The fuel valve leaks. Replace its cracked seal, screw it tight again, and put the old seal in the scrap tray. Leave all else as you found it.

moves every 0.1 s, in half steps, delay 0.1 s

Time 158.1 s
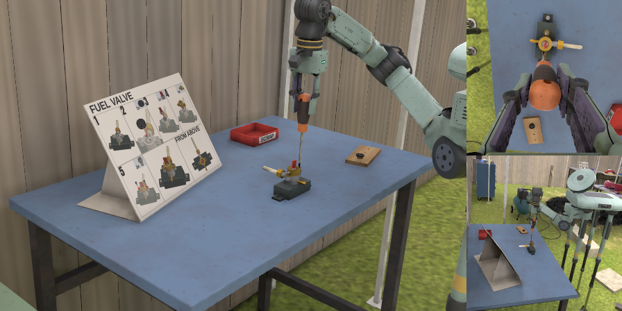C520 R549598607500600500412500547032e613579655

R500502500500402500500e500500500
R500502500500398500500e500500500
R500502498500402500500e500500500
R500502498500400500500e500500500
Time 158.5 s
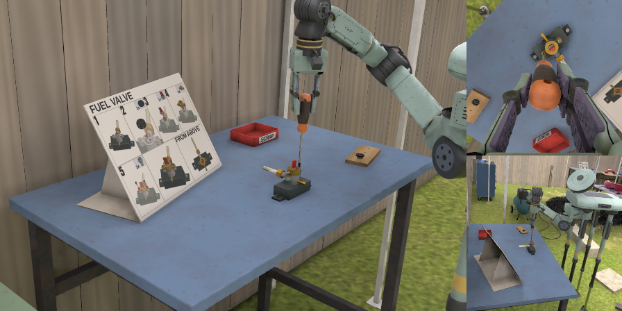C520 R549598607500600500404500474032e613579655

R500502500500400498500e500500500
R500502500500400498500e498502500
R500502500500402500500e500502502
R500502500500402500500e500500500
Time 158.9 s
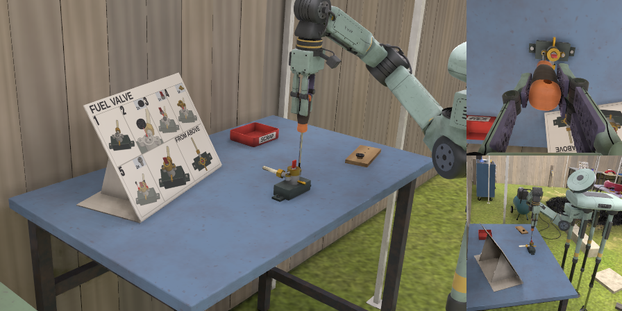C520 R549598606499600500448500415032e613579655

R500502500500400498500e500500500
R500502500500400498500e500500500
R500502500500404500500e500500500
R500502500500428500500e500500500
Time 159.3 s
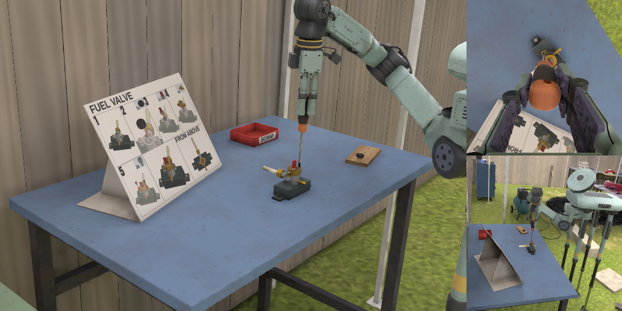C520 R549598606500600500521500402032e613579655

R500502500500456500500e502498500
R500500500
R500498500500504500500
R500494500500510500500
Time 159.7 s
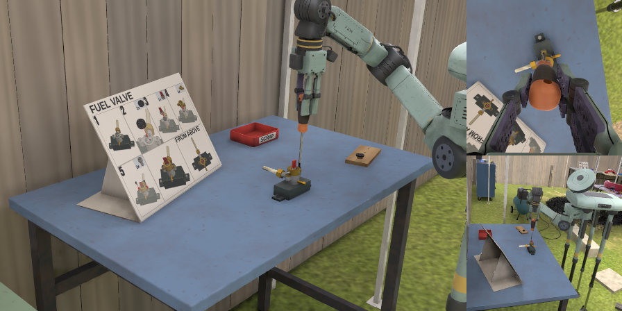C520 R549598606500600500547500412032e613579655

R500492500500506500500
R500492500
R500494500500502500500
R500496500
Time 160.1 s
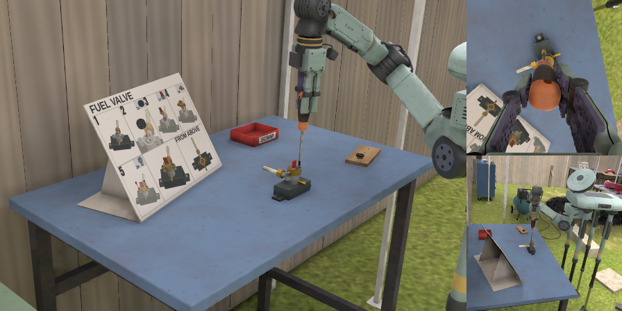C520 R549596606500600500543500410032e613578654

hold
hold
R500500500500542500500
R500500500500586500500
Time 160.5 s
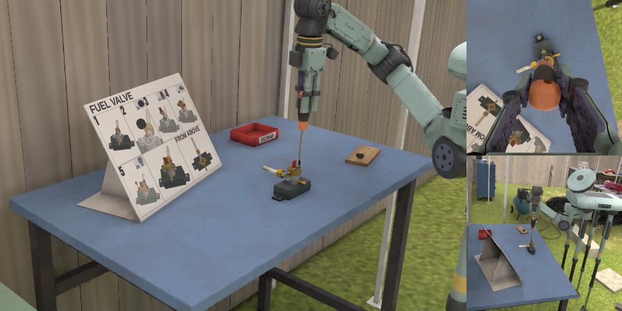C520 R549596606500600500539500408032e613578654

R500498500500600500500e537450484
R500498500500600500500e528464488
R500500500498602500500e513486495
R498502502498602500500e504500501
